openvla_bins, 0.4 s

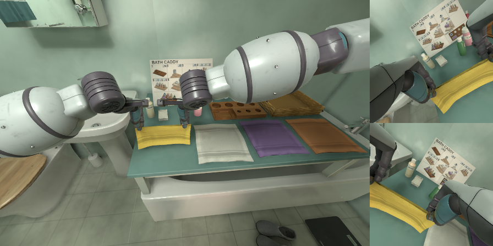R -3 -3 594, 0 74 67, -9 -67 74, 0, tips 22 45 153, 29 64 155, 7 62 153. L -199 8 580, 0 74 67, 9 67 -74, 0, tips 21 -45 153, 28 -65 155, 6 -64 154. Base. Head -6 41. Camera 526, 0 -75 -66

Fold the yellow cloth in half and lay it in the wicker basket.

127 111 117 134 128 128 0 128 128 128 128 128 128 128 128 128 127 110 117 135 127 129 0 128 128 128 128 128 128 128 128 128 128 128 128 128 128
